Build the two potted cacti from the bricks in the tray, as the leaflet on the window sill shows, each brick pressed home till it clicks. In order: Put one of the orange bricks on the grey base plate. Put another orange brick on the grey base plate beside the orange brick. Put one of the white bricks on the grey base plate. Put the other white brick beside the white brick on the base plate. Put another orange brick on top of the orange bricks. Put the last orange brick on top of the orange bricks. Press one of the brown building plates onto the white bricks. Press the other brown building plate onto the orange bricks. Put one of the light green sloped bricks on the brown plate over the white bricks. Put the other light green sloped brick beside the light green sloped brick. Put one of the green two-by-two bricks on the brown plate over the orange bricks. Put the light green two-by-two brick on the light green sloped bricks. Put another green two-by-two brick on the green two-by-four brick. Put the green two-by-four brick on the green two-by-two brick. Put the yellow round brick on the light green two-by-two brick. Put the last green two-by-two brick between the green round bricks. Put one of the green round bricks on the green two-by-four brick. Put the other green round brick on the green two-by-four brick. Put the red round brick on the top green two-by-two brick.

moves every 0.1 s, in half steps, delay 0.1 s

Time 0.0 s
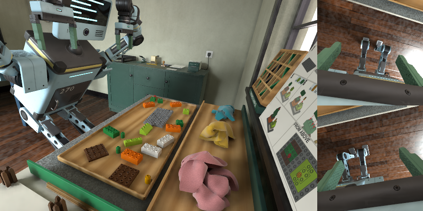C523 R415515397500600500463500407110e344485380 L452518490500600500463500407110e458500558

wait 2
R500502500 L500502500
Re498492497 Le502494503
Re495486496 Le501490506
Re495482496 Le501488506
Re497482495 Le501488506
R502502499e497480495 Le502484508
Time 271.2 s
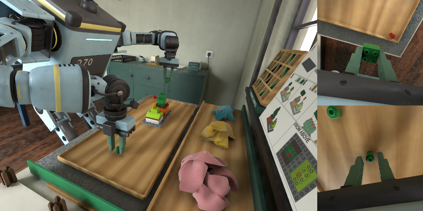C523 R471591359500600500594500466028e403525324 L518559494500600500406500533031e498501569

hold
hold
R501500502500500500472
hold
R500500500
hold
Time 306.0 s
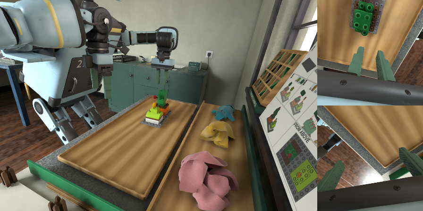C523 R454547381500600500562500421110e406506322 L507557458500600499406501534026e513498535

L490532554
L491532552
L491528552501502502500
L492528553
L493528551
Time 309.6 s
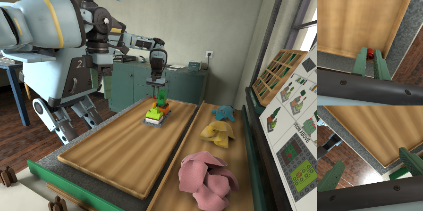C523 R454547381500600500562500421110e406506322 L499591496500600500407500537015e497513571

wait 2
L500492500
L500482500
L500474500e499482503
L499468498
L499468498
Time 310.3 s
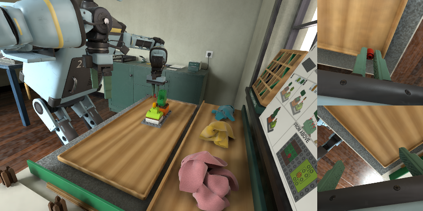C523 R454547381500600500562500421110e406506322 L499587496500600500407500537015e497512571

L502470499
L503470494
L501470486
L499470479
L502472476
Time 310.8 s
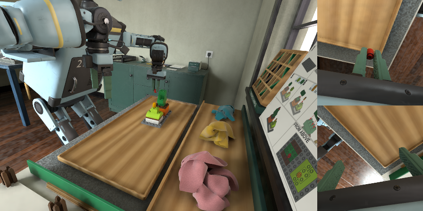C523 R454547381500600500562500421110e406506322 L500579495500600500407500537015e498508571

L505474469
L508474463
L508474458500498500500
L505474457
L504474460
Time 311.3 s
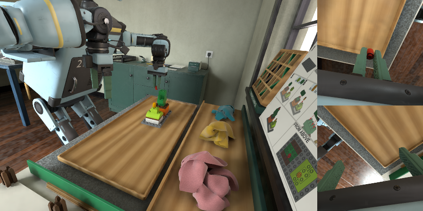C523 R454547381500600500562500421110e406506322 L501571486500600500407500536015e503505562

L506474459e519480458
L508474458
L508472458
L507474461500498500500
L507474461
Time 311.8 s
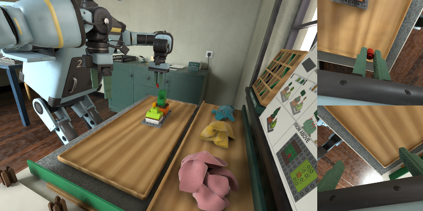C523 R454547381500600500562500421110e406506322 L503564474500600500407500536015e509501551

L504472460
L503472459
L505474457
L507478454
L507484445
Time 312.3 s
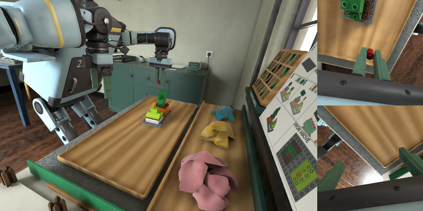C523 R454547381500600500562500421110e406506322 L504557464500600500406500535015e512498540

L505490434e509486432
L504496424
L504498424499498498500
L502506445
L501514469
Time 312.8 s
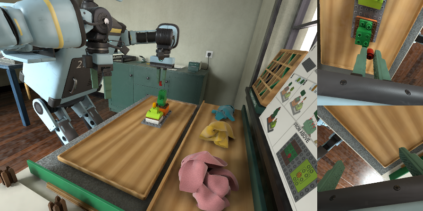C523 R454547381500600500562500421110e406506322 L506554445500600500406500534015e514496521

L501514486
L500512496
hold
L500502500
hold
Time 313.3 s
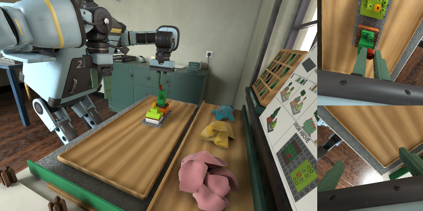C523 R454547381500600500562500421110e406506322 L506557440500600500406500534015e514498517

hold
L500502500
L502502499
L501504497
L501504497
L499504498
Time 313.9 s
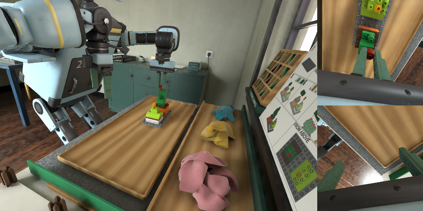C523 R454547381500600500562500421110e406506322 L506557440500600500406500534015e514498517

hold
L500502500
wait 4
L501502502
hold
hold
hold
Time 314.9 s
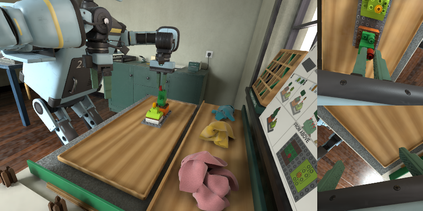C523 R454547381500600500562500421110e406506322 L506558440500600500406500534015e514498517

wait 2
L500502500
L500506500
L500508500
hold
L500504500
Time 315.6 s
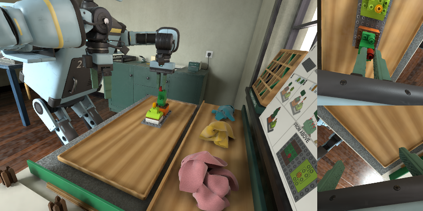C523 R454547381500600500562500421110e406506322 L506559440500600500406500534015e514499517

L500506500
hold
hold
L500506500503500501500
hold
hold
L501500502
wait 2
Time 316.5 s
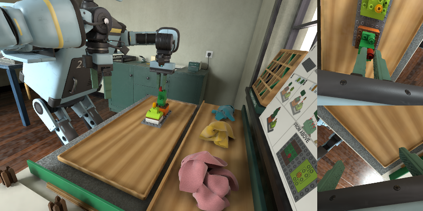C523 R454548381500600500562500421110e406506322 L506559440500600501406500534015e514499516

L500500500500500500515
L500500500500500500513
hold
hold
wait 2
L500490500
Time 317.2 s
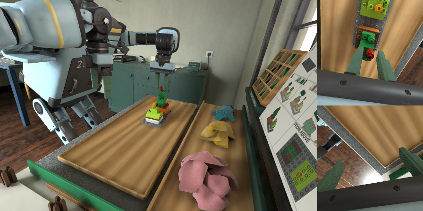C523 R454547381500600500562500421110e406506322 L506559440500600501406500534028e514499516

L500480500
L498472501
L498468501500496500500
L500472500499484498500
L500478500495472496540
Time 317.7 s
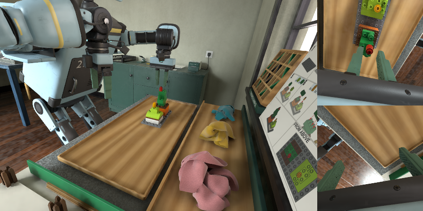C523 R454547381500600500562500421110e406506322 L506554440500600501406500534028e514496517

L498482501495468496540
L497482502495466496540
L493482504495466496540e497480506
L488484507496466498540
L482486513496466498533
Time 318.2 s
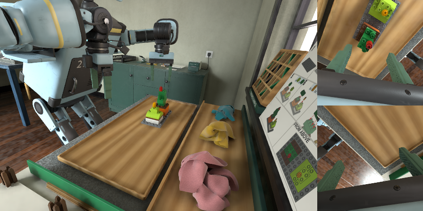C523 R454547381500600500562500421110e406506322 L505548440504600497400504504078e514492519

L475488517495466496500
L472486519495466496500
L467488519495466499500
L466490520495466499500
L468492521495466499500
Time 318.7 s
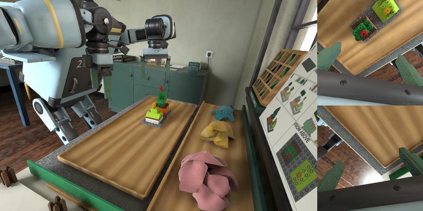C523 R454547381500600500562500421110e406506322 L498544445509599494405507471110e513489523

L468490521495468499500e496482516
L467490522493468500500
L465488523492466498500
L466488520492466498500
L467488519493466500500
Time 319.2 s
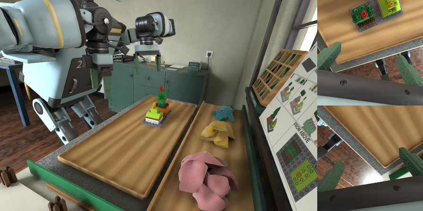C523 R454547381500600500562500421110e406506322 L489541451513599491419506442110e512485527

L468490521493468500500
L472490519493470500500
L474492515494474501500
L481496511496480500500e494484501
L488498507497488499500
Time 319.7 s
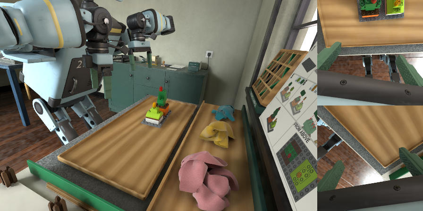C523 R454547381500600500562500421110e406506322 L481538456517598489440501420110e511481529

L493498504500494500500
hold
hold
hold
hold
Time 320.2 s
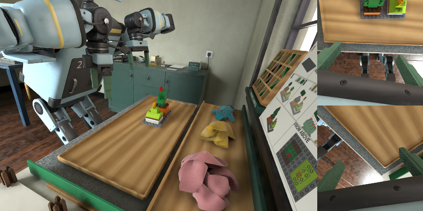C523 R454547381500600500562500421110e406506322 L479538457518598489445501417110e510479529

hold
hold
hold
hold
hold
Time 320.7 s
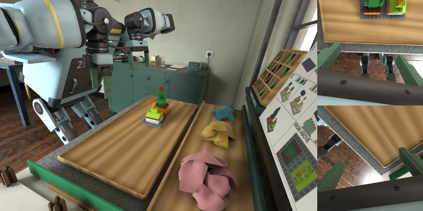C523 R454547381500600500562500421110e406506322 L479538457518598489445501417110e510479529

done
